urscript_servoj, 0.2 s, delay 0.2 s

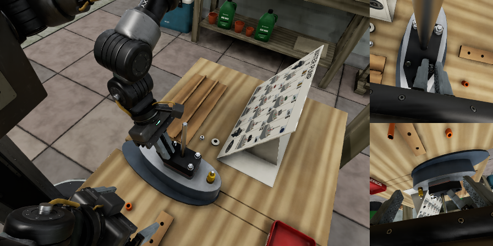R joints 96 27 -93 122 -53 -9 111, 469 -9 992, 17 56 -81, -96 29 0, 110. L joints 110 25 -117 135 -68 -25 6, 474 173 944, 43 -8 -90, -17 -98 0, 12. Torso joints 716. Base. Camera 602 -128 1468, -18 61 -77, 94 34 5
servoj([1.6748, 0.4673, -1.6273, 2.1253, -0.9267, -0.1602, 1.9287]) # right
rq_move(0) # right
servoj([1.9143, 0.4389, -2.0365, 2.3530, -1.1795, -0.4424, 0.1066]) # left
rq_move(227) # left
set_torso([0.716])
set_base([0.000, 0.000, 0.0000])

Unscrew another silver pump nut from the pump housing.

servoj([1.6748, 0.4688, -1.6272, 2.1267, -0.9265, -0.1604, 1.9285]) # right
servoj([1.9360, 0.3497, -2.0578, 2.3439, -1.2416, -0.4156, 0.3710]) # left
rq_move(255) # left
set_base([0.000, 0.000, 0.0003])
